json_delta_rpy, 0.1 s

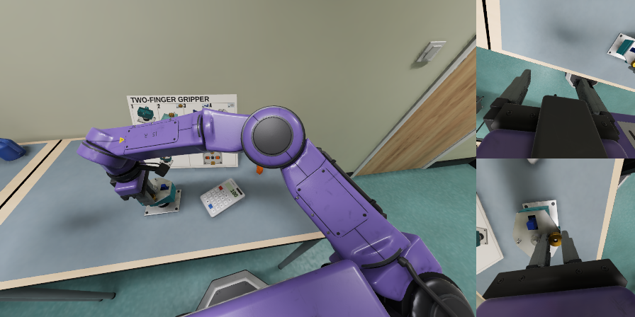R 427 181 914, 0 0 -100, -100 4 0, 25. L 399 481 1075, 0 0 -100, 0 -100 0, 94. Base. Head -15 48. Camera 126 -20 1355, 65 -17 -74, -26 -97 0

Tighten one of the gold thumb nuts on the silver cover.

{"right": {"rotation": {"roll": 0.0, "pitch": 0.0, "yaw": -1.2}, "grip": 0.00}}
